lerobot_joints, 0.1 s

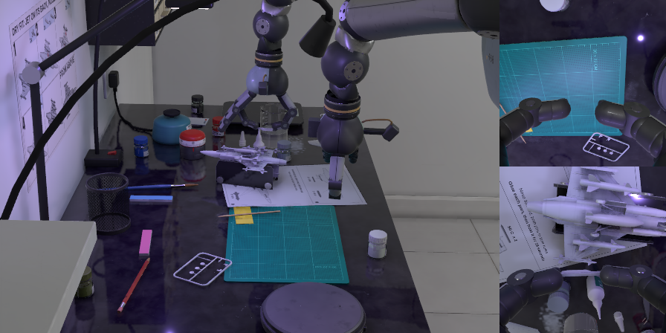R joints 107 33 -111 93 -73 13 154, 577 -177 865, 4 5 -100, 100 -6 3, 29, tips 0 -25 129, 23 93 137, 0 21 130, -23 93 137. L joints 126 44 -123 121 -67 19 65, 457 207 904, -1 -7 -100, 17 98 -7, 19, tips 0 19 129, 23 -102 129, 0 -17 131, -23 -101 131. Torso joints 633. Base. Camera 609 1398 1476, 0 -91 -41, -100 -1 1
{"right_j1.pos": 107.2, "right_j2.pos": 32.5, "right_j3.pos": -111.3, "right_j4.pos": 93.3, "right_j5.pos": -73.3, "right_j6.pos": 13.3, "right_j7.pos": 153.7, "right_grip.pos": 23, "right_thumb_x.pos": 0.0, "right_thumb_y.pos": -25.2, "right_thumb_z.pos": 128.8, "right_index_x.pos": 23.0, "right_index_y.pos": 93.1, "right_index_z.pos": 136.6, "right_middle_x.pos": 0.0, "right_middle_y.pos": 21.3, "right_middle_z.pos": 130.3, "right_ring_x.pos": -23.0, "right_ring_y.pos": 93.4, "right_ring_z.pos": 136.5, "left_j1.pos": 125.6, "left_j2.pos": 44.1, "left_j3.pos": -123.4, "left_j4.pos": 121.4, "left_j5.pos": -66.8, "left_j6.pos": 18.9, "left_j7.pos": 64.5, "left_grip.pos": 15, "left_thumb_x.pos": 0.0, "left_thumb_y.pos": 19.1, "left_thumb_z.pos": 129.2, "left_index_x.pos": 23.0, "left_index_y.pos": -102.4, "left_index_z.pos": 129.1, "left_middle_x.pos": 0.0, "left_middle_y.pos": -17.4, "left_middle_z.pos": 130.8, "left_ring_x.pos": -23.0, "left_ring_y.pos": -100.6, "left_ring_z.pos": 131.0, "t1.pos": 632.9, "forward.pos": 0.0, "left.pos": 0.0, "turn_left.pos": 0.0}

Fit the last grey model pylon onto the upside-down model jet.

{"right_j1.pos": 106.0, "right_j2.pos": 32.8, "right_j3.pos": -110.8, "right_j4.pos": 91.9, "right_j5.pos": -73.4, "right_j6.pos": 12.4, "right_j7.pos": 162.6, "right_grip.pos": 20, "right_thumb_x.pos": 0.0, "right_thumb_y.pos": -24.2, "right_thumb_z.pos": 128.2, "right_index_x.pos": 23.0, "right_index_y.pos": 93.6, "right_index_z.pos": 136.3, "right_middle_x.pos": 0.0, "right_middle_y.pos": 18.9, "right_middle_z.pos": 129.3, "right_ring_x.pos": -23.0, "right_ring_y.pos": 93.1, "right_ring_z.pos": 136.7, "left_j1.pos": 125.6, "left_j2.pos": 44.1, "left_j3.pos": -123.4, "left_j4.pos": 121.4, "left_j5.pos": -66.7, "left_j6.pos": 18.8, "left_j7.pos": 64.5, "left_grip.pos": 15, "left_thumb_x.pos": 0.0, "left_thumb_y.pos": 19.1, "left_thumb_z.pos": 128.6, "left_index_x.pos": 23.0, "left_index_y.pos": -102.5, "left_index_z.pos": 129.0, "left_middle_x.pos": 0.0, "left_middle_y.pos": -16.9, "left_middle_z.pos": 130.8, "left_ring_x.pos": -23.0, "left_ring_y.pos": -103.3, "left_ring_z.pos": 128.4, "t1.pos": 633.3, "forward.pos": 0.0, "left.pos": 0.2, "turn_left.pos": 0.0}
